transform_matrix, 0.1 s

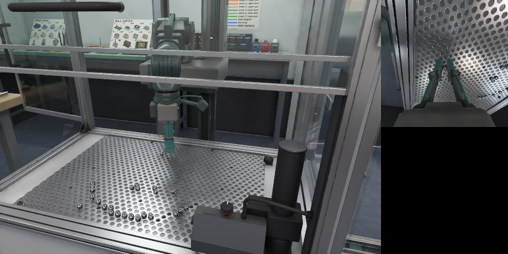R 587 166 37, 0 0 -100, 95 30 0, 11. Camera 1221 408 382, -88 -25 -39, -27 96 0
matrix: -0.303 0.953 0.001 0.587 0.953 0.303 0.003 0.166 0.003 0.002 -1.000 0.037; gripper: 0.011

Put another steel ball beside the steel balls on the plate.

matrix: -0.303 0.953 -0.002 0.585 0.953 0.303 0.003 0.166 0.003 -0.001 -1.000 0.035; gripper: 0.009
